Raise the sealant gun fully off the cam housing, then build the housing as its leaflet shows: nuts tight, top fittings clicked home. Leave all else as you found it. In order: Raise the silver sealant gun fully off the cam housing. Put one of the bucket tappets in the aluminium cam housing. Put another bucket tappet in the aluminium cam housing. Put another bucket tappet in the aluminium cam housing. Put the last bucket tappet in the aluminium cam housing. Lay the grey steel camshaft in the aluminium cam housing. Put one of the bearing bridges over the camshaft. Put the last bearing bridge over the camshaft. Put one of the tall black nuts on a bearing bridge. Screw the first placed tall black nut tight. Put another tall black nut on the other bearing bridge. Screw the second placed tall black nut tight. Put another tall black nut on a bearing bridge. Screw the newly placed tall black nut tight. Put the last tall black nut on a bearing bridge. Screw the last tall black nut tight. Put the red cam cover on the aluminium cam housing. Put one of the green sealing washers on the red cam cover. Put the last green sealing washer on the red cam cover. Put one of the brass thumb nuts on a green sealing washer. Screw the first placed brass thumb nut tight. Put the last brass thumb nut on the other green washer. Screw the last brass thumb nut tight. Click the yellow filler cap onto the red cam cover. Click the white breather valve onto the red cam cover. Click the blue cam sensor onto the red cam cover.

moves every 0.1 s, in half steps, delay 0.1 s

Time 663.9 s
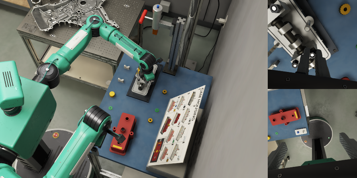C561 R468785351500600500466500406110e414769286 L518889479501600499533499405012e443830536

Re501502504 L494498500500612500500e507496496
L494498500501610501500
L494498500501612501500
L496496501501612501500
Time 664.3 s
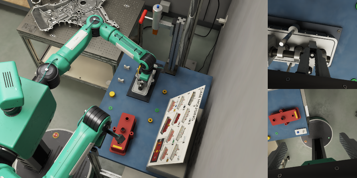C561 R468785351500600500466500406110e413769286 L518889479500600499455499411012e443829535

L496496501500612500500
L496496501500610500500
L497496503500610500500
L497496503501610501500e507494499
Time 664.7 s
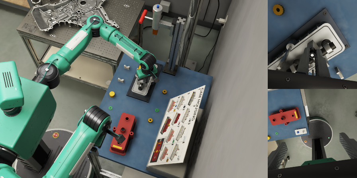C561 R468785351500600500466500406110e414769286 L518889479499600499404499471012e443830535

L497496503500612500500
L497496503501610499500
L499496504501610499500
L500496503501610499500
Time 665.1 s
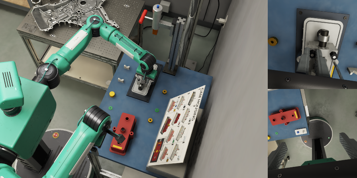C561 R468785351500600500466500406110e414769287 L517889479499600500413499549012e443829535

L500496503501612499500
L501496501501610499500
L501496501501610499500
L501496501501610499500e504496499
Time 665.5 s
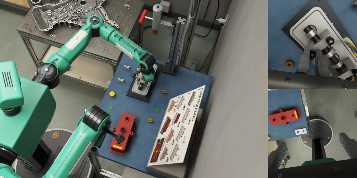C561 R468785351500600500466500406110e414769287 L517889479499600501476499597012e443830535

L501496501501602499500
L501496501499568499500
L501496501499520499514
L501496501501462499509
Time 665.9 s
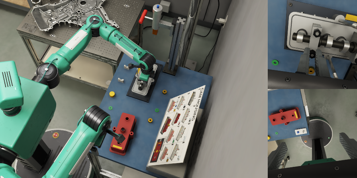C561 R468785351500600500466500406110e414769286 L517889479500600500534500594012e443829535

L501496501501418499500
L499498499500398500500
L497498497500394500500
L494498497500394500500
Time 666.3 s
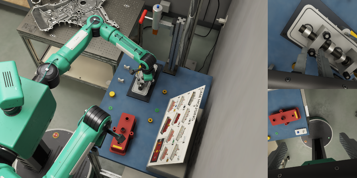C561 R468785351500600500466500406110e414769286 L518889480499600501477499597021e443830535

L496496499501396499500e504496499
L497496500501396499500
L499496499500394500500
L497498497500396500500
